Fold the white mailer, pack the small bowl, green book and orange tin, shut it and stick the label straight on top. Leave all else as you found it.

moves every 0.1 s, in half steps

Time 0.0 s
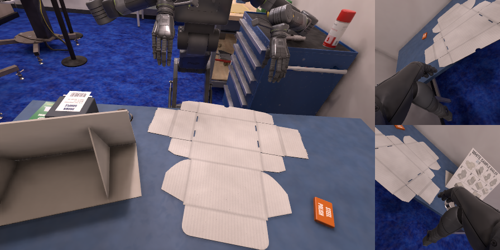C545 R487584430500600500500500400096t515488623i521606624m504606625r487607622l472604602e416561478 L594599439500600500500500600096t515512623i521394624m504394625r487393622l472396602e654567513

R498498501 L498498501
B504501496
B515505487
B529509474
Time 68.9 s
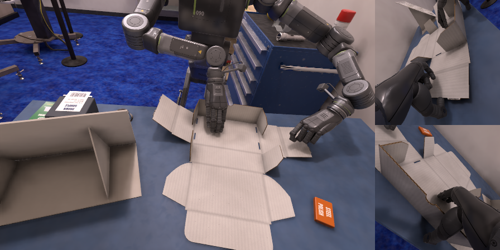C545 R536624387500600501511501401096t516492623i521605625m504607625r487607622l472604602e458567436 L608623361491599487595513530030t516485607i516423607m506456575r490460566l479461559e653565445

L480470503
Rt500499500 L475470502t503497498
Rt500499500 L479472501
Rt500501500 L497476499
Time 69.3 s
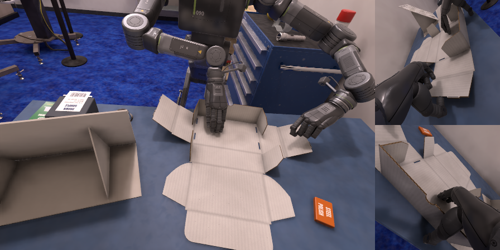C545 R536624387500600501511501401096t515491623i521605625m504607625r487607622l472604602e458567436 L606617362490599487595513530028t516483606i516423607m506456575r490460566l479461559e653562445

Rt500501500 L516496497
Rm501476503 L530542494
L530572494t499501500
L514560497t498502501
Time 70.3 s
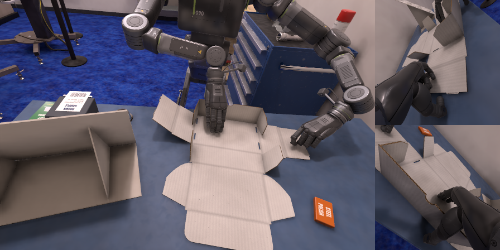C545 R536624387500600501511501401096t516492623i521605625m504607625r487607622l472604602e458567436 L611628361490599487594513530028t516483607i516423607m506456575r490460566l479461559e651567445

hold
hold
Lt500502500
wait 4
L497502499
Rm500475503 L491502499
L484502501
L480502503t501501500
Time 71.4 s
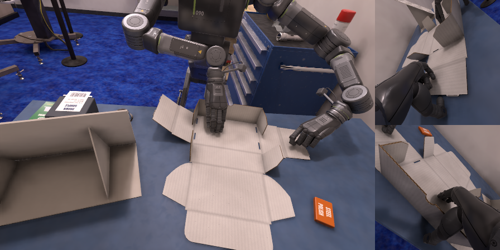C545 R536624387500600501511501401096t516492623i521605625m504607625r487607622l472604602e458567436 L610628361491599487594513530029t515484607i516423607m506456575r490460566l479461559e651567445

L482502502
Rm500475504 L487502500t501500500
L491500499
L493498498e501494497
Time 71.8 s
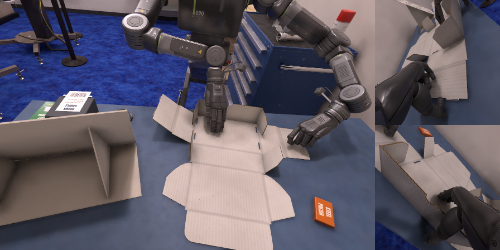C545 R536624387500600500511500401096t515492623i521605625m503607626r487607622l472604602e458567436 L608628362491599487594513530030t515485607i516423607m506456575r490460566l479461559e651567445

L493494498
Rm501475503 L494488500
L494484500t502499499
L493478498
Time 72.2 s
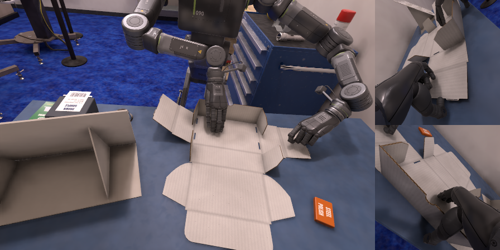C545 R536624387500600500511500401096t515492623i521605625m504606626r487607622l472604602e458567436 L608626362490599487595513530030t515485607i516423607m506456575r490460566l479461559e652565445

L491472499t502498499
Rm501475502 L487464500
L483458500
L477448502
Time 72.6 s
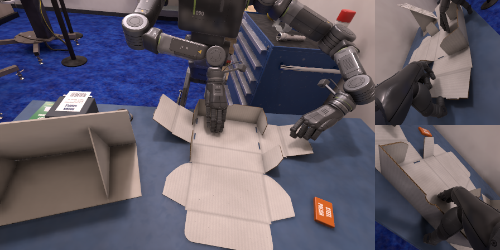C545 R536624387500600500511500401096t515492623i521605625m504606625r487607622l472604602e458567436 L606618362490599487594513530028t516483607i516423607m506456575r490460566l479461559e653563445

Rm501476502 L469438502
L461430503
L451428504t501500500
L441430508
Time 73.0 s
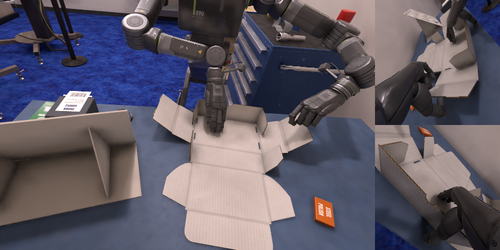C545 R536624387500600500511500401096t515492623i521605625m504606625r487607622l472604602e458567436 L599604363490599487594513530029t517483607i516423607m506456575r490460566l479461559e654559445

Rt501500500 L431434509
L420442509
L413454511
L407470511e479506469
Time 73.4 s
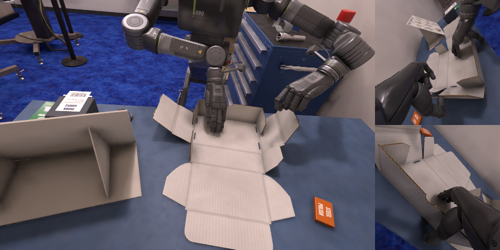C545 R536624387500600500511500401096t516492623i521605625m504606625r487607622l472604602e458567436 L582593366491599487595513530029t517483607i516423607m506456575r490460566l479461559e652558441

Rt499500500 L405484512t500499500
L405496512t499500500
L411504512
L443504505
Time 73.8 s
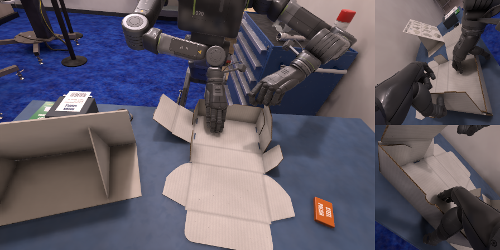C545 R536624387500600500511500401096t516491623i521605625m504606625r487607622l472604602e458567436 L564592368490599487595513530029t516484607i516423607m506456575r490460566l479461559e645562433

L481496500
L506466498
L524442496
L552446490
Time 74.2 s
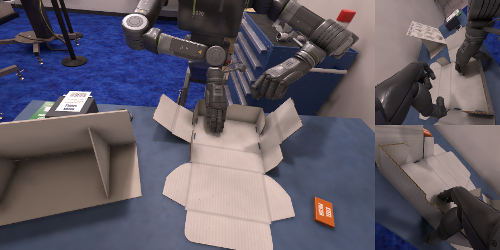C545 R536624387500600500511500401096t516491623i521605625m504606625r487607622l472604602e458567436 L566585368490599487594513530029t516483607i516423607m506456575r490460566l479461559e645560432

L574466487
L556484491
hold
hold
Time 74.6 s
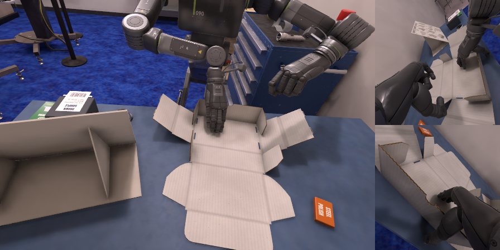C545 R536624387500600500511500401096t516491623i521605625m504606625r487607622l472604602e458567436 L576582367490599487594514530029t516483607i516423607m506456575r490460566l479461559e649557436

Rm500477503
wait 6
Rm501477503
hold
hold
hold
Rt499501500
hold
hold
hold
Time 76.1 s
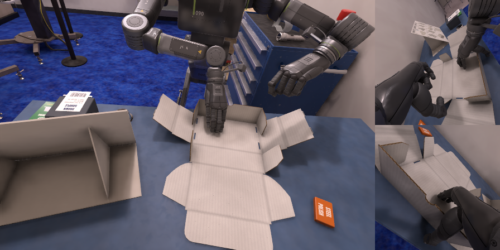C545 R536624387500600500511500401096t515491623i521605625m504607625r487607622l472604602e458567436 L575582367490599487594513530029t516483607i516423607m506456575r490460566l479461559e649557436

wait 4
Rt500500501
hold
Rm501477502
Rt501501500
hold
hold
Rt500501500
hold
hold
Rm500476503
Rt500501500
Rt500501501
hold
hold
Rt499501500
hold
hold
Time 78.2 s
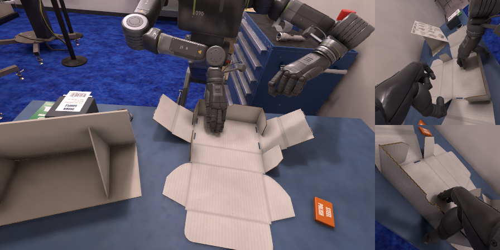C545 R536624387500600501511501401096t516492623i521605625m504607625r487607622l472604602e458567436 L575582367490599487594513530029t516483607i516423607m506456575r490460566l479461559e649557436

hold
hold
Rm501476504
hold
hold
hold
Rt501500500
Rm500476503
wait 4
Rt499501500
hold
Rm501476502
hold
hold
hold
Li500500501
Lt501502504i500497506m500500504r500500501
Lt502509512i500488514m499499520r500502512l500501504
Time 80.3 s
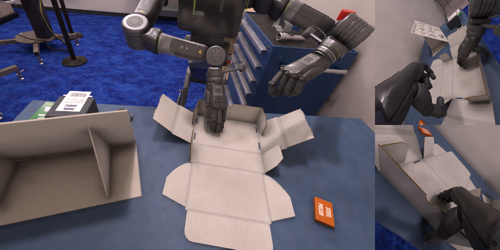C545 R536624387500600500511500401096t515492623i521605625m504606625r487607622l472604602e458567436 L575582367490599487594513530030t516484608i516422610m506457576r490460566l479461559e649557436

Lt501518516i502478515m498478541r498492537l500499526
Lt497524511i504478509m498445543r497461553l497476546
Lt498519504i505487502m499447527r495436539l492441538
Lt499509500m500463508r498451517l493438514
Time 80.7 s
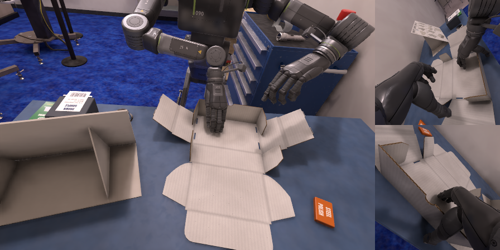C545 R536624387500600500511500401096t515492623i521605625m504606625r487607622l472604602e458567436 L575582367490599487594513530092t515509624i520395624m504410626r486424622l476435608e649557436

Rm500477502 Lt500503499m500484500r501475500
Li500497499r502488498l500487494
Rt501500500 Lm500497499l500496498
Rm501477503 L500510483496506501500t500492501i500503500m500504499r500502499l500501501
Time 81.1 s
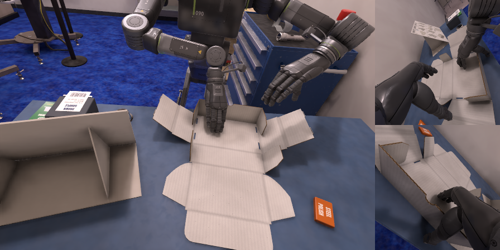C545 R536624387500600501511501401096t515492623i521605625m504606625r487607622l472604602e458567436 L575582367490599487594513530096t515512623i521396625m504394626r487396622l472397603e649557436

L504532446486524503500t500486502i500510501m500510500r500511499l500507504
L508554413476538504500t500484501i500511500m500512500r500511500l500508504
L507564400472544505500t500487500i500507499m500512500r500511500l501509504
Rt499500500 L506564409474542505500t500489500i500508499m500512500r500512500l501509503
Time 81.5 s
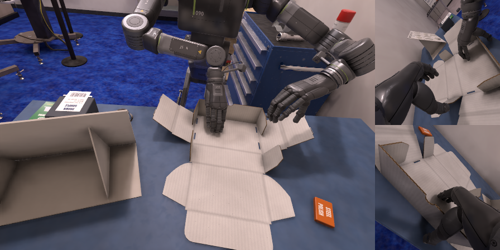C545 R536624387500600501511501401096t516492623i521605625m504607625r487607622l472604602e458567436 L577589354484596478598518510075t515496625i521408626m504406625r488406622l472404606e640564428

L500560428478532503500t500488500i500511500m500512500r500511500l500508502
Rt499501500 L496554451484520501500t500486500i500512500m500512500r500512500l500510501
L494546470491510499500i500512500m500512500r500512500l500513500
L493538481t500497500i500512500m500511500r500511500l500512500
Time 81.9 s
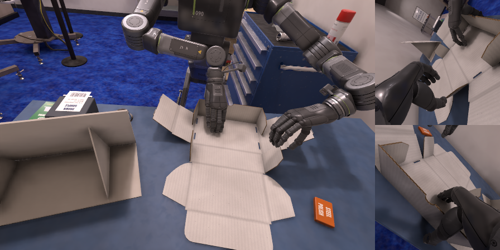C545 R536624387500600501511501401096t516492623i521605625m504606625r487607622l472604602e458567436 L576603339476592470597521486042t515480625i521422625m504423625r488423622l473419609e628569421

L492536488t500494499i500505500m500502500r500505500l500507500e485506495
L488538491t500502500m500501500l500501500e488506496
L490538491t500499500i500502500m500501500r500501500l500502500
L491534493t501485497i500511498m500507499
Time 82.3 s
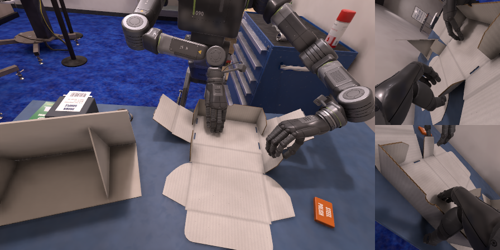C545 R536624387500600501511501401096t516492623i521605625m504607625r487607622l472604602e458567436 L575611337476592469597520486035t515478624i521428625m504428625r488429622l472426609e624570419

L494518496t500499500i500501500m500501500
Rm500477504 L496504499t500502500i500498500m500501500
L492498501m500499501
L488500502
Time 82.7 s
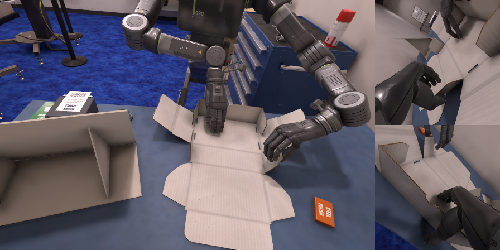C545 R536624387500600500511501401096t515492623i521605625m504607625r487607622l472604602e458567436 L574613337476592469597520486030t515475624i521430625m504430625r488429622l472427609e623571419

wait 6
Rm500477503
hold
hold
Rm501477503 Lm500502499r500501500
Lt500496500i500504500m500506499r500505500l500505500
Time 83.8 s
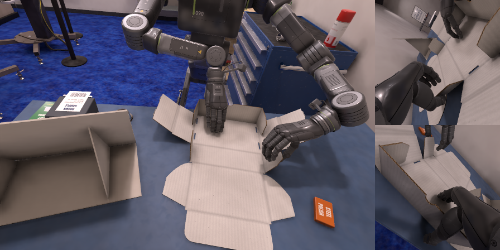C545 R536624387500600500511500401096t515492623i521605625m504606625r487607622l472604602e458567436 L573613337476592469597520486031t515476624i521430625m504431626r488430622l472428609e623572419

Lr500505500
Li500504500m500505500r500505500l500505500
Lt500497500i500504500m500504500r500505500l500505500
Lt500497500i500504500m500504500r500505500l500505500
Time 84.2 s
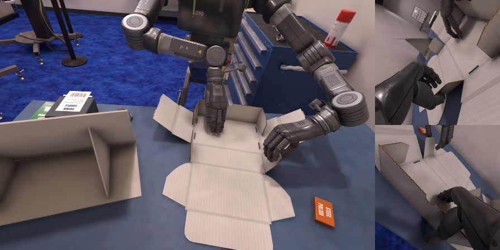C545 R536624387500600500511500401096t515492623i521605625m504606625r487607622l472604602e458567436 L573613337476592469597520486021t515472624i521435625m504438625r488436622l472434609e623572419

Rt501500500m500477502 Lt500497500i500504500m500504500r500506500l500505500
Lt500496500i500504500m500504500r500506500l500505500
Li500504500m500504500r500506500l500505500
Lt500496500i500504500m500505500r500506500l500505500
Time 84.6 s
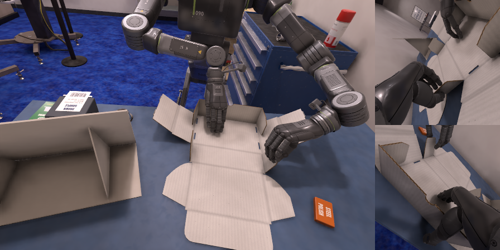C545 R536624387500600500511500401096t516492623i521605625m504606625r487607622l472604602e458567436 L573614337476592469597520486013t515469624i521440625m504442625r488443622l472440609e623572419

Rm501478503 Lt500496500i500505500m500505500r500505500l501506500
Lt500496500i500505500m500505500
Rt499500501 Lt500496500i500505500m500504500
Lt500495500i500505500l500501500
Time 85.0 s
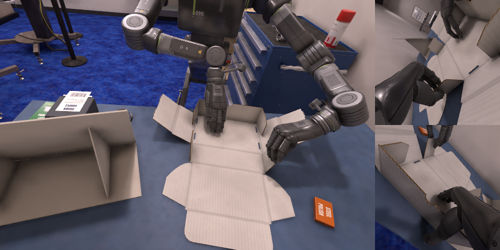C545 R536624387500600501511501401096t516491623i521605625m504606625r487607622l472604602e458567436 L573613337476592469597520486002t515465624i521446625m504448625r488449622l473446609e623572419

Rt499501500 Lt500497499i500501499m500501499r500504500l500504500
Lt501491497i500503498m500502498
Lt501485494i500506496m500504497
Lt501485494i500507497m500505497
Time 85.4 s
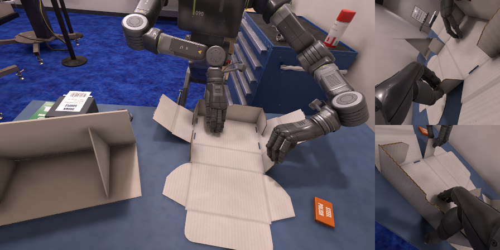C545 R536624387500600500511500401096t516492623i521605625m504606625r487607622l472604602e458567436 L573614337476592469597520486000t515462624i521448625m504448625r488452622l473450609e623572419

Lm501506498
hold
Lm501507497
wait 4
L498498501
hold
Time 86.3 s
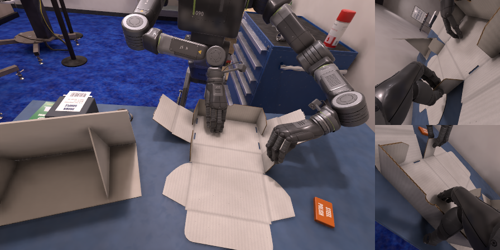C545 R536624387500600501511501401096t516492623i521605625m504606625r487607622l472604602e458567436 L573614337476592469597520486000t515462623i521448624m504448625r488453622l473450609e623572419

hold
L501498502
L499496503
L498492507499502498500
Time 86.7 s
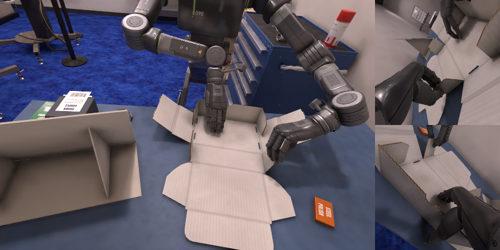C545 R536624387500600501511501401096t516492623i521605625m504606625r487607622l472604602e458567436 L573613337476592469597520486000t515462623i521448624m504448625r488453622l473450609e623572419

L498488513496504495500
L498484524493506492500
L497482533490504489500
Rm500479504 L497482541489502487500t502486495
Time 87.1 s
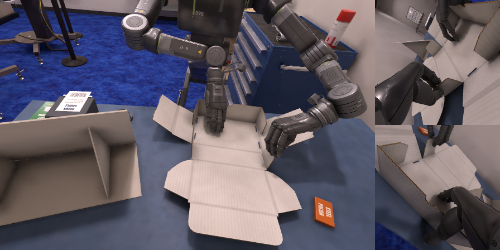C545 R536624387500600501511501401096t515491623i521605625m505605625r487607622l472604602e458567436 L573611341480592465597514482000t515462623i521448624m504449625r488453622l473450609e629571422

L497484547487500488500
L496488550487498488500
Rm499481503 L496496550485496488500
Rm498482503 L496506550480492492500
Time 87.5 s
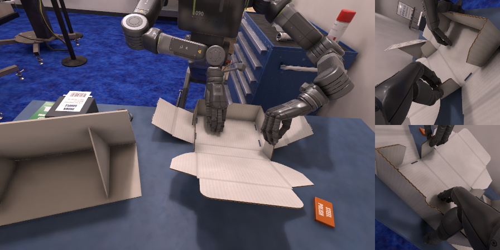C545 R537624387500600500512500401096t515492623i521605625m505604626r487607622l472604602e458567436 L573609350489589455598503483000t514462624i521448624m504449625r488453622l473450609e639570430

Rm498483503 L497514552477492495500
L501524551477496500500t505485495i499506498r501503498l500501500
Rt501500500m498484503 L503532545480500503500
L505536539482500504500
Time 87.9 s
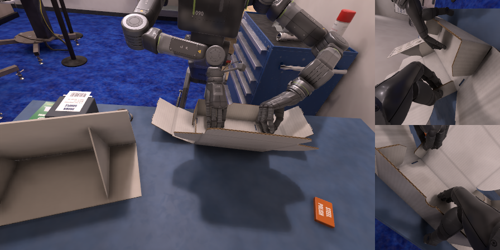C545 R537624387500600500512500401096t515492623i521605625m505605626r487607622l472604602e458567436 L573610359492579439599500486000t513463624i521449624m504450624r488451622l473451609e649569442

L504538528486500503500
Rm499484503 L501542516t507483494i500504498m500504498e512496517
L502544506e502502506
Rm499484503 L502544499
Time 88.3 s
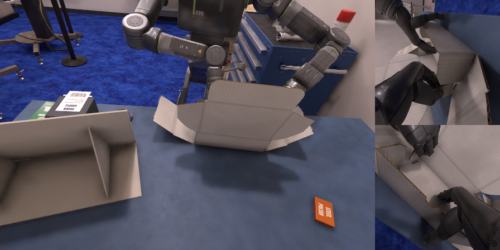C545 R537624388500600501512501401096t516492623i521605625m504606626r487607622l472604602e458567436 L573615364490573433599500486000t514463624i521450624m504450624r488451622l473451609e652567446

L502546495
L501546491
Rm498484503 L501546491
L503546490
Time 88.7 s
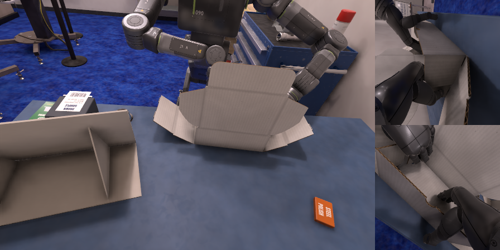C545 R537624388500600501512501401096t516492623i521605625m504606626r487607622l472604602e458567436 L573620364490574433599500485000t516462624i521449624m504450624r488451622l472451610e651570446

Rm498485502 L502542493
L502532495i499504499l501502499
Lt501484495i499506498m500504499r500503499l501501499
hold
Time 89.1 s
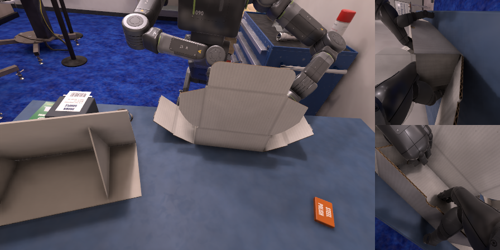C545 R537624388500600501512501401096t516491623i521605625m504606625r487607622l472604602e458567436 L573623364490573433599500486000t515462624i521449624m504450624r488451622l472451609e650571446

L502524495
Rm498485504
hold
hold
L502522495502500499500
hold
Rm498485504
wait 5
